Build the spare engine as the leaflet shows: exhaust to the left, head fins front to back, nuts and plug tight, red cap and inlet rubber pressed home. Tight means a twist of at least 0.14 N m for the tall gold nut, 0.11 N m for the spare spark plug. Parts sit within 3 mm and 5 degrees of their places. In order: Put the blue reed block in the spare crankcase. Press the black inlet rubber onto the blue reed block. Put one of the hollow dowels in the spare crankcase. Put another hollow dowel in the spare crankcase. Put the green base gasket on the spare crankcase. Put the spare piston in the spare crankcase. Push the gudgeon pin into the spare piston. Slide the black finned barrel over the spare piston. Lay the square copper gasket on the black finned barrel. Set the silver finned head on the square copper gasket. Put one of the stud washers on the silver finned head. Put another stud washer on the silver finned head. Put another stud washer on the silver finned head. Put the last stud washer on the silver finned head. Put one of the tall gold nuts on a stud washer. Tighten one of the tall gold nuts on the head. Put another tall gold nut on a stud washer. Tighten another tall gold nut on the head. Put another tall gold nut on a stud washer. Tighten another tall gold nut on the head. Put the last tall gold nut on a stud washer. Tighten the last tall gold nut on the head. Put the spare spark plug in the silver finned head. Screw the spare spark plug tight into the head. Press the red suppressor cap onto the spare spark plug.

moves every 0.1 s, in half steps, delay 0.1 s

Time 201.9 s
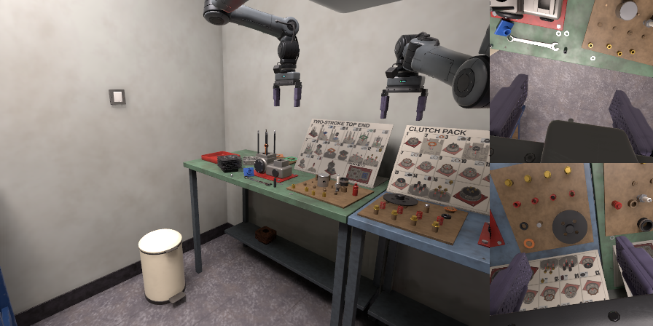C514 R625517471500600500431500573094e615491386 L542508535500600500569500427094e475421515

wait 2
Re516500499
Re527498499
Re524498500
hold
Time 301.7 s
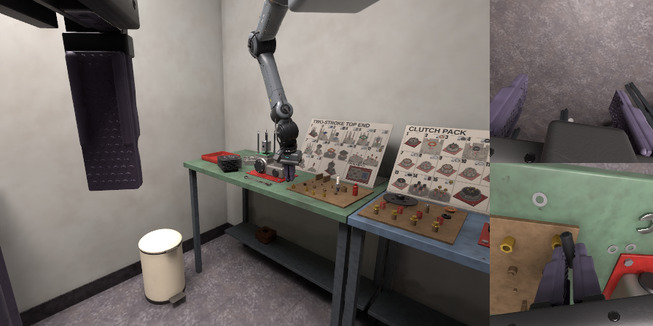C514 R548585521513597520416500555011e516448536 L478508279500600500490500600094e544421254

R526506478498532502500
R528506477498532502500
R526508478498530502500
R517522485498520500500
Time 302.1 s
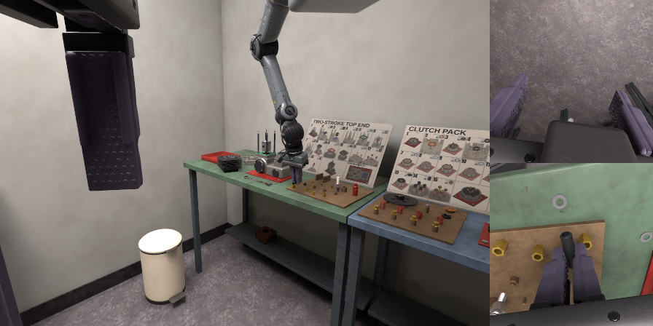C514 R554586516516598515432500574011e518450535 L478508279500600500490500600094e544421254

R507534493498510500500
R500528498
R502518500
hold
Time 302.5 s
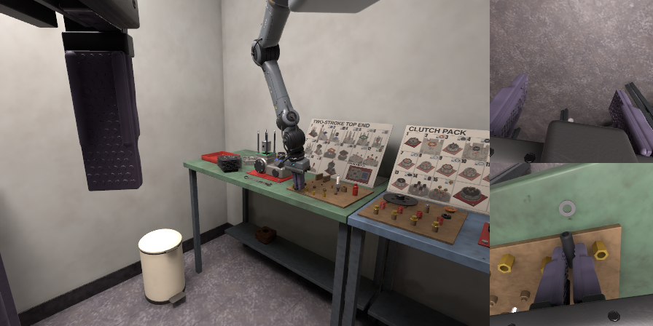C514 R555592515517598513436500577011e519456532 L478508279500600500490500600094e544421254

hold
hold
R498500502500500500514
R500500500500500500506
R500500500
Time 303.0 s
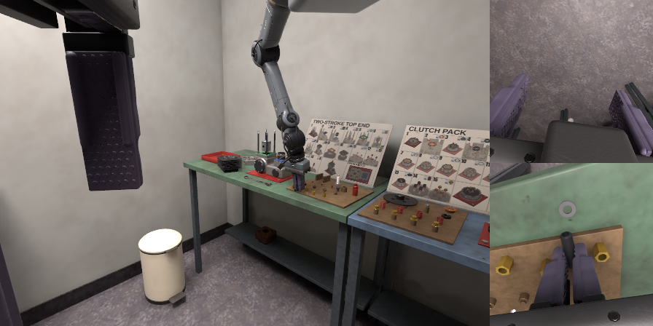C514 R555593515517598513436500577011e519456532 L478508279500600500490500600094e544421254

hold
hold
hold
R498500500502500498500
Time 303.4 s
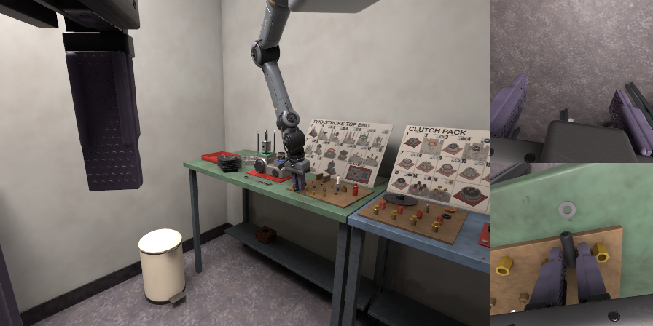C514 R555593515517598513436500577017e519456532 L478508279500600500490500600094e544421254

R495500495507500493500e483506493
R490498490510500488500
R484496487513500484500
R488496490513500484500
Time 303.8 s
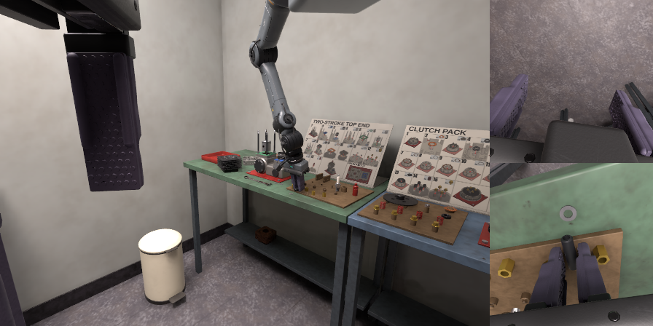C514 R553592514523595519436500577017e515458530 L478508279500600500490500600094e544421254

R490500490513500484500
R493504495513500484500
R493506495513500486500
R495506495513500486500
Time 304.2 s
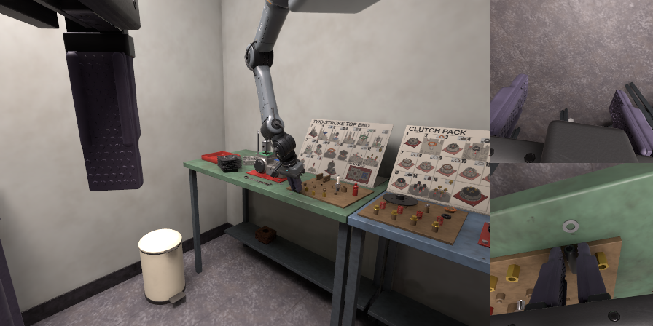C514 R551593512534590528436500577017e511463525 L478508279500600500490500600094e544421254

hold
hold
R502500502
R500500500500500500483
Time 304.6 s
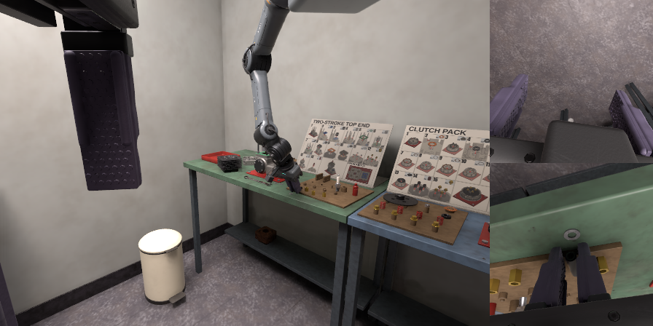C514 R551593512538587532436500577017e510465523 L478508279500600500490500600094e544421254

hold
hold
hold
hold
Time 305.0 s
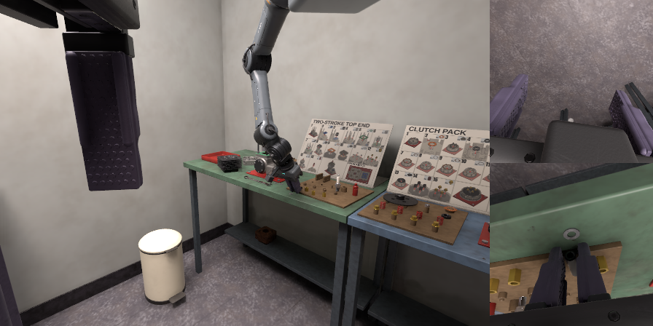C514 R551593512538587532436500577011e510465523 L478508279500600500490500600094e544421254

hold
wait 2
R496474497
R488448498
R451438514
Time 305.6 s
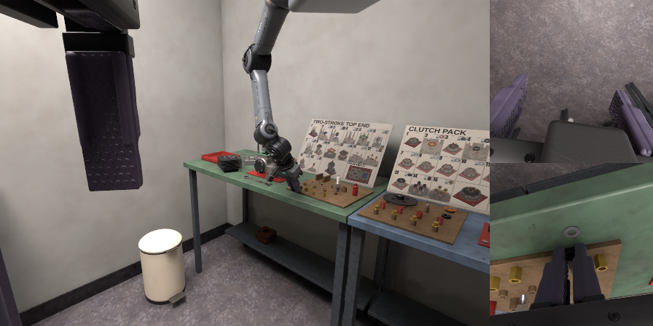C514 R550589511538587532436500577011e510461526 L478508279500600500490500600094e544421254

R416436530500498498500
R401434544
R408432551500498500500
R416428560500498500500
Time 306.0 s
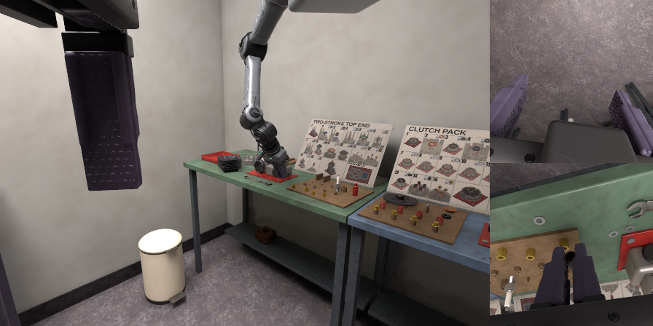C514 R532575518538587532435500576011e507446534 L478508279500600500490500600094e544421254

R423426568
R436424578500498498500
R448424586500496500500
R463426593
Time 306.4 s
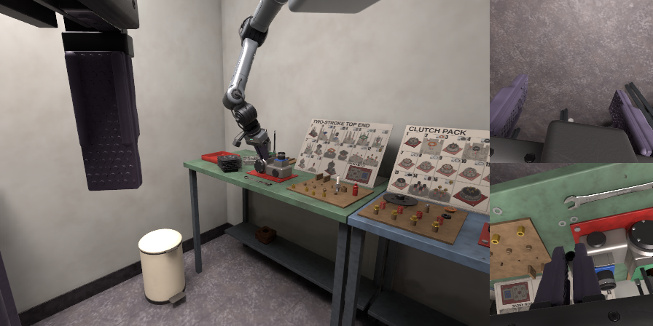C514 R517558534537587533434500575011e511429541 L478508279500600500490500600094e544421254

R476428599502498500500
R486430603
R498440603500498498500
R509480601
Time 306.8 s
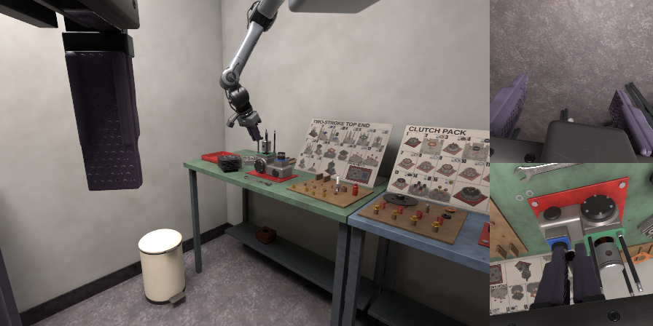C514 R512542556536587534433500574011e521415545 L478508279500600500490500600094e544421254

R513518590500498500500
R509528552
R503520517
R500510500
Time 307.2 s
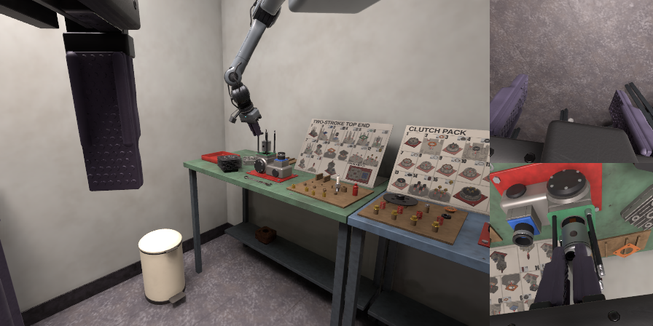C514 R514544572537587534432500573011e520417545 L478508279500600500490500600094e544421254

hold
hold
R496528497500498500500
R495554495
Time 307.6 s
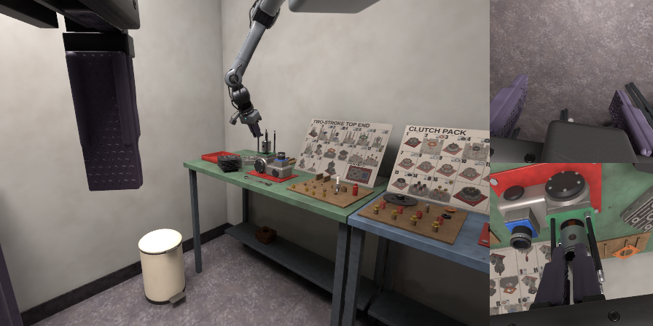C514 R514546572536587534432500573011e519419545 L478508279500600500490500600094e544421254

R495562491500498500500
R497556495
R502538502
R507518507
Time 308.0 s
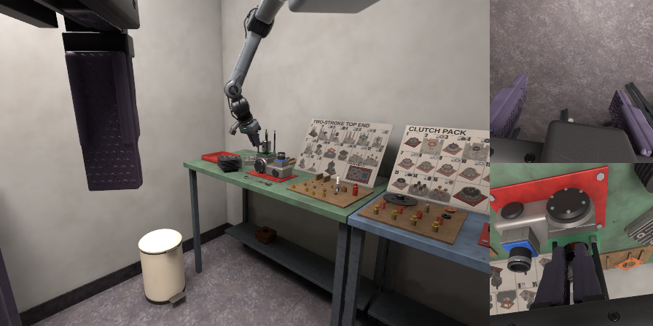C514 R513559570536587534431500572011e513429542 L478508279500600500490500600094e544421254

R508506510
R507500507
R507498507
R507500507
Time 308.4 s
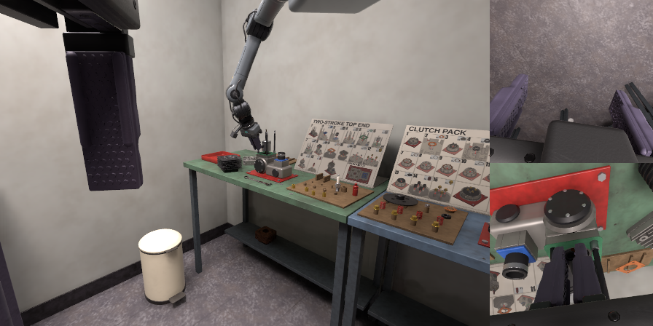C514 R515560572536587534431500572011e514429542 L478508279500600500490500600094e544421254

R505500505
hold
hold
hold
R505500505
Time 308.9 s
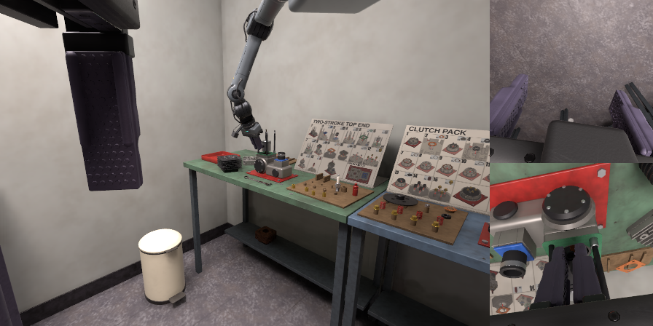C514 R516560573536587534431500572011e514429542 L478508279500600500490500600094e544421254

R510500510
R514500513
R512500512
hold
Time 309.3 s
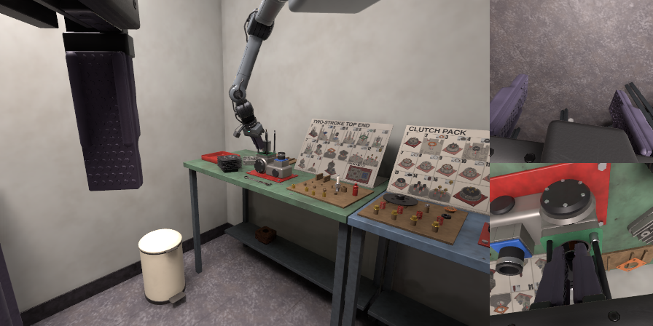C514 R518560576536587534431500572011e515429542 L478508279500600500490500600094e544421254

hold
hold
R500500500500500500514
R500500500500500500507
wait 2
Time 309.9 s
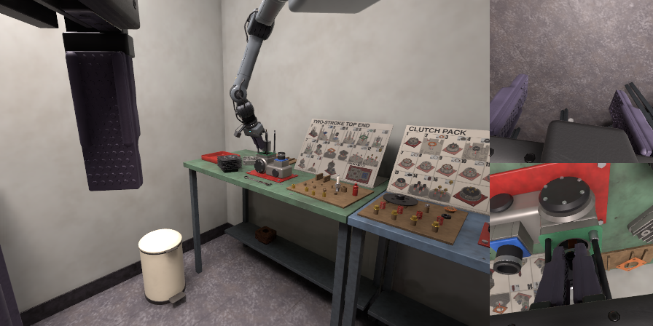C514 R518560576536587534431500572011e515429542 L478508279500600500490500600094e544421254

hold
hold
R492500490
R474504475
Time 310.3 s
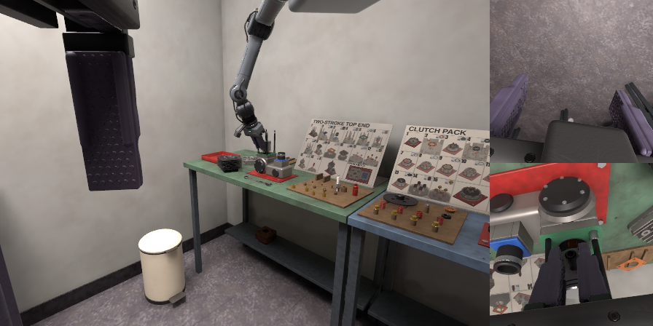C514 R518560575536587534431500572018e515429542 L478508279500600500490500600094e544421254

R470506472500498500482
hold
hold
hold
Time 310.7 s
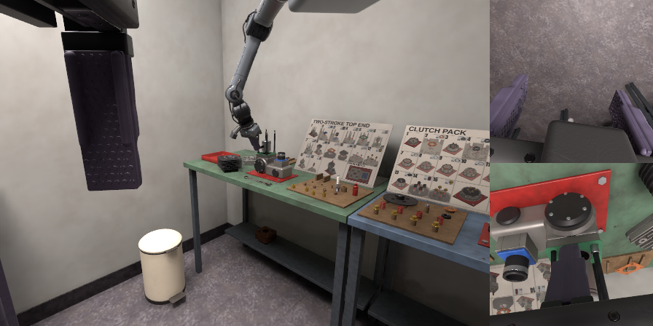C514 R514561572536587535430500571000e513430542 L478508279500600500490500600094e544421254

R502500502
R509500508
R516500515
R516500515
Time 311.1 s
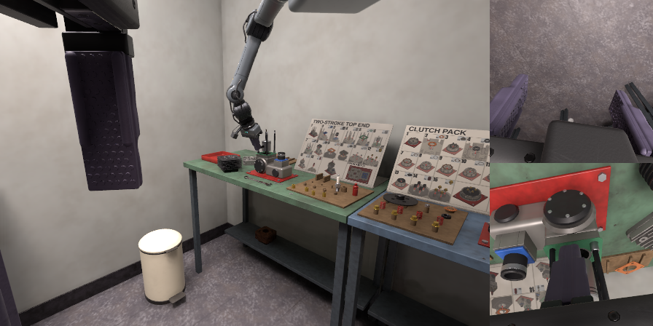C514 R516561573536587535430500571000e514430542 L478508279500600500490500600094e544421254

R514500515
R514500515
R514500513
R512500510
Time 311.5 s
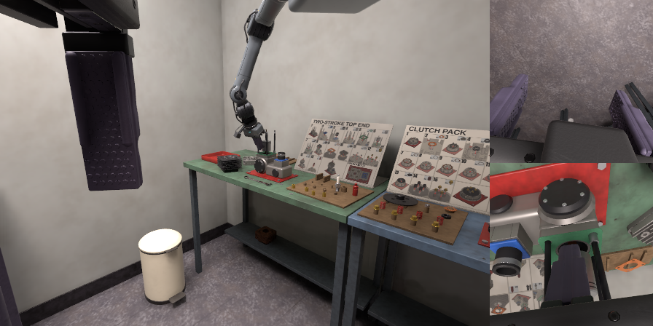C514 R519561576536587535430500571000e515429542 L478508279500600500490500600094e544421254

R509500508
hold
hold
hold
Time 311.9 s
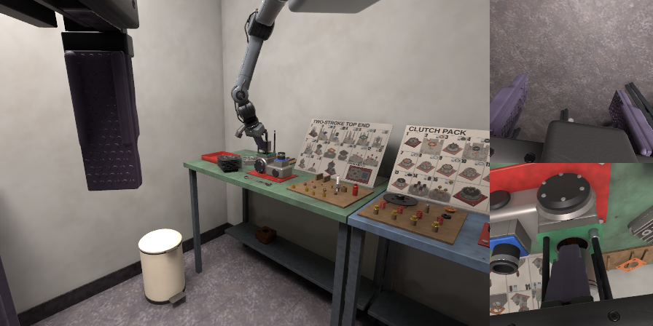C514 R520561577535587535430500571000e515429542 L478508279500600500490500600094e544421254

R480482484
R461460469
R459432477
R475418492
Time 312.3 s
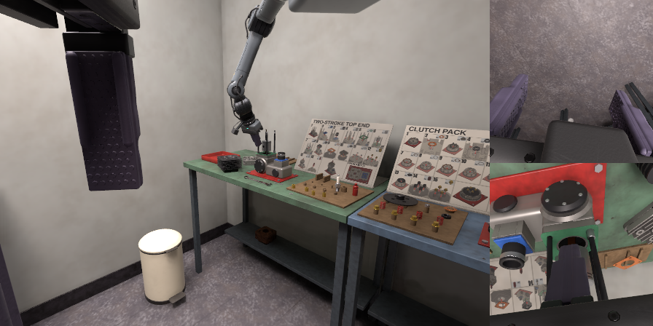C514 R513552572535587535430500571000e517423544 L478508279500600500490500600094e544421254

R490442500
R496482499
hold
hold
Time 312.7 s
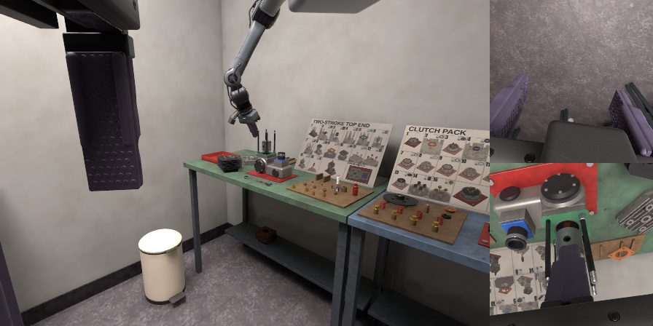C514 R512545572535587535430500571000e520418545 L478508279500600500490500600094e544421254

R500486502
R495476495500502502514
R467490466495502505508
R437514432492500509500
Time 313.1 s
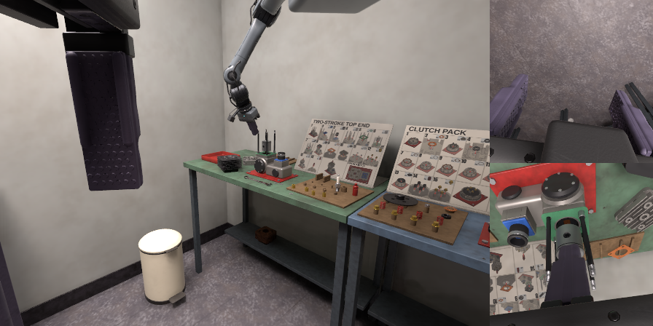C514 R509542570534588533431500572000e521416545 L479508279500600500490500600094e544421254

R419526415490498508500
R421526417490500508500
R423526419490500510500
R423526419490500510500e460528487
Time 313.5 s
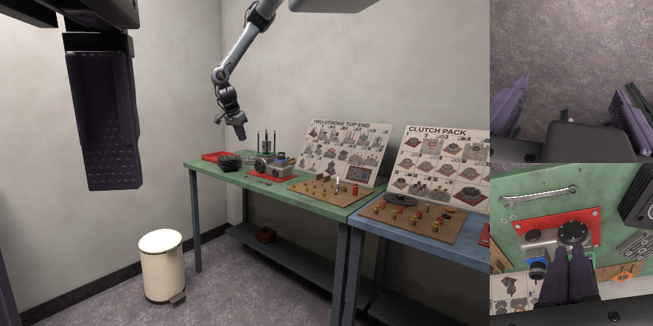C514 R491548551527592527430500572006e514423543 L478508279500600500490500600094e544421254

R423526419490500510500e456526484
R419524419490500510500
R425526418490500510500
R423524417490500510500
